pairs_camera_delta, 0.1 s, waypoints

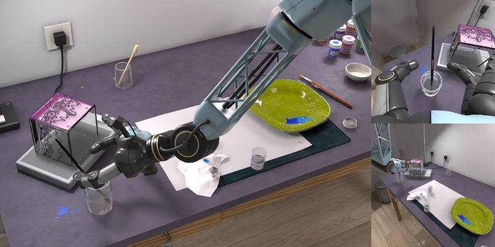R -222 90 1221, -87 20 44, 24 -62 75, 69, tips 0 -47 173, 30 125 156, 0 45 175, -30 125 156. Camera 1000, 3 -77 -64

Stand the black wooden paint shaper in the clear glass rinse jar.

position x=+15 y=-13 z=-21 rotation rx=-0.1 ry=-0.2 rz=+0.2 grip=+18 thumb thumb_x=+0 thumb_y=-11 thumb_z=+3 index index_x=+0 index_y=-1 index_z=+0 middle middle_x=+0 middle_y=+11 middle_z=+3 ring ring_x=+0 ring_y=+0 ring_z=+0
